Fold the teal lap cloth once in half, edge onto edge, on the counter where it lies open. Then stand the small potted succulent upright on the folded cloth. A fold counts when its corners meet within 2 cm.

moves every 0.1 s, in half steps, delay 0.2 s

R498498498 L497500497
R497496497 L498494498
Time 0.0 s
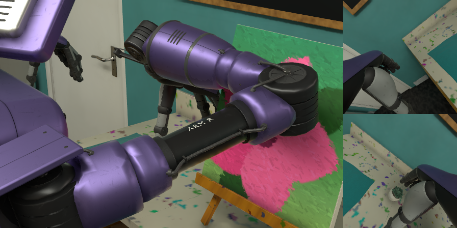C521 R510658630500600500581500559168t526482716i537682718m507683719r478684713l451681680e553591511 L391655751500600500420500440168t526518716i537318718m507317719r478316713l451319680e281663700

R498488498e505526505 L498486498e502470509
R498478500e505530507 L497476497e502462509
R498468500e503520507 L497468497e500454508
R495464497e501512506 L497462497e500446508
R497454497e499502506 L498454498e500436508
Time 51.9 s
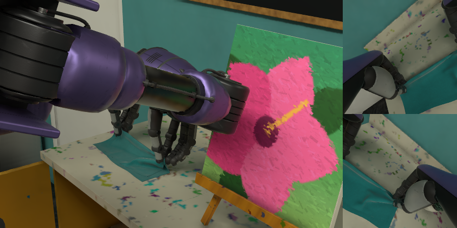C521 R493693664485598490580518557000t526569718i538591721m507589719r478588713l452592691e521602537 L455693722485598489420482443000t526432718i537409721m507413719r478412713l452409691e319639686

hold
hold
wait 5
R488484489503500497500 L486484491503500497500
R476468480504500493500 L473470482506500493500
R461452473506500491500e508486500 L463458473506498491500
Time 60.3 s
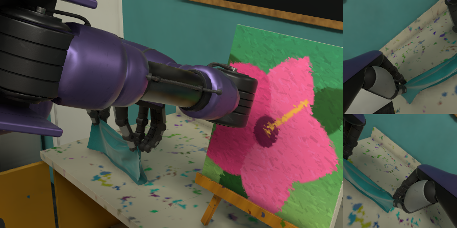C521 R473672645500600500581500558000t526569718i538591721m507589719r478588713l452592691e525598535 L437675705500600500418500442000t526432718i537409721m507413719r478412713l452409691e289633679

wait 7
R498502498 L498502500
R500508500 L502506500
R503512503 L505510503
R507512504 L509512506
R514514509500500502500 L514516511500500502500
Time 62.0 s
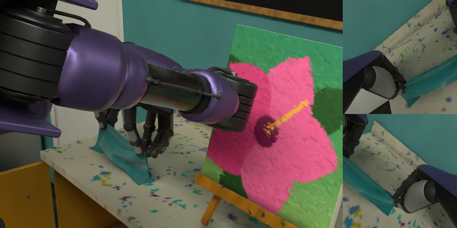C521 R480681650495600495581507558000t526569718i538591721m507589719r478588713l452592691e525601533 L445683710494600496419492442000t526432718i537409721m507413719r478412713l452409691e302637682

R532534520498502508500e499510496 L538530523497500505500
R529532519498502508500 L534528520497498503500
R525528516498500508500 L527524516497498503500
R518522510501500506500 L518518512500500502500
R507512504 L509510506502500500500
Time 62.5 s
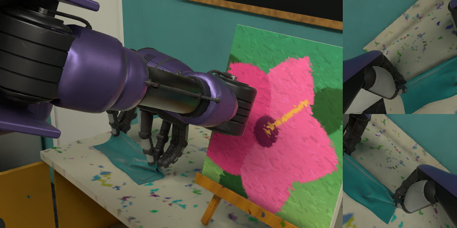C521 R488692655486598488580519558000t526569718i538591721m507589719r478588713l452592691e524602534 L455692716485598489420481443000t526432718i537409721m507413719r478412713l452409691e319640685

R500502498504502499500
hold
hold
hold
R498498500
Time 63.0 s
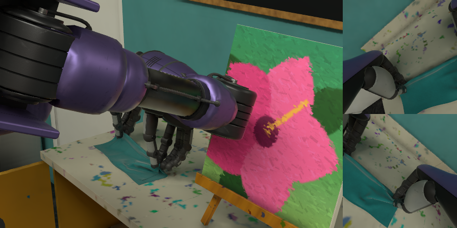C521 R489693656484598489580519557000t526569718i538591721m507589719r478588713l452592691e524603532 L456693717484598489420481443000t526432718i537409721m507413719r478412713l452409691e321640685

R498498500 L498500500
R498496502
hold
hold
hold
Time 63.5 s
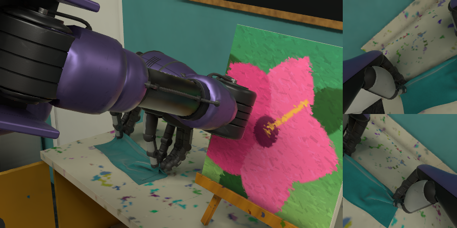C521 R489693657484598489580519557000t526569718i538591721m507589719r478588713l452592691e524603533 L456694718484598489420481443000t526432718i537409721m507413719r478412713l452409691e321640685

hold
hold
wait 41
R490488492500500498500 L491490494500500498500
R483476486501500496500 L486482491501500496500
R474466480504500493500 L477474485503500495500
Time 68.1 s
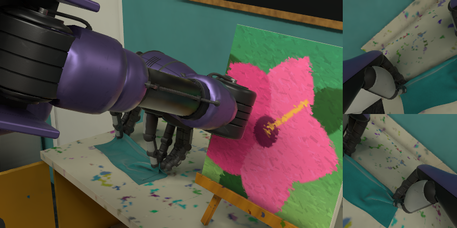C521 R489693657484598489580519557000t526569718i538591721m507589719r478588713l452592691e524603533 L456694717484598489420481443000t526432718i537409721m507413719r478412713l452409691e320640685

R470464477504500493500 L472474479503500495500
R465462474504498491500e506486501 L469472475506500493500
R463460471504498491500 L468470470506500493500
R462456469504500491500 L464468467503500495500
R462456469502500490500 L464468469503500495500
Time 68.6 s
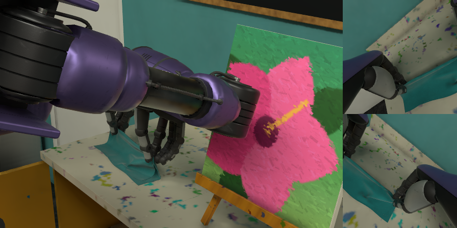C521 R483684651492600495581509558000t526569718i538591721m507589719r478588713l452592691e527601531 L451687713491599494419489442000t526432718i537409721m507413719r478412713l452409691e307639683

R467460472502498492500 L469472475503500497500
R472468477499498494500 L474480478500500498500
R481478483e498486510 L481486483500500500500
R486486489496500499500 L486490491
R491492494 L493494496
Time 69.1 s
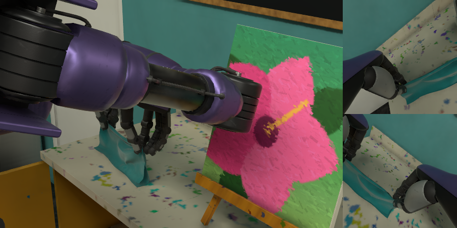C521 R476674645500600502581499558000t526569718i538591721m507589719r478588713l452592691e527599532 L443679706498600498419498442000t526432718i537409721m507413719r478412713l452409691e296637680

R495496497
hold
hold
L497498497
hold
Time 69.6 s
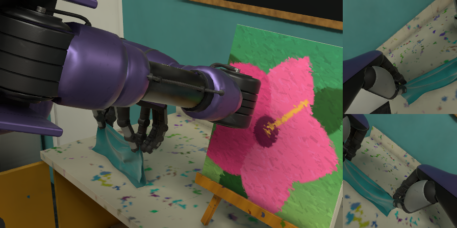C521 R474672644500600500581500558000t526569718i538591721m507589719r478588713l452592691e527598533 L442678705497600498419496442000t526432718i537409721m507413719r478412713l452409691e297636681

L497498497
hold
hold
hold
hold
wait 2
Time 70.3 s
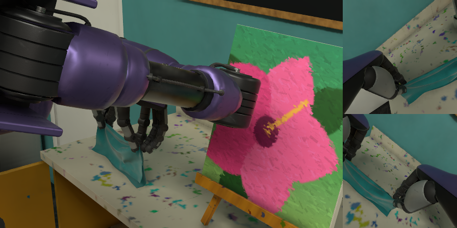C521 R474672644500600500581500558000t526569718i538591721m507589719r478588713l452592691e527598533 L442678705497600498419496442000t526432718i537409721m507413719r478412713l452409691e297636681

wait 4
R495504495498500502500 L499500496
R494512490497500505500 L500504492
R497520487494500507500 L504508491498500502500
R501524488494500507500 L510510494
R507528495496500507500 L518512502497500503500
R512532501496500509500 L521518509496500507500
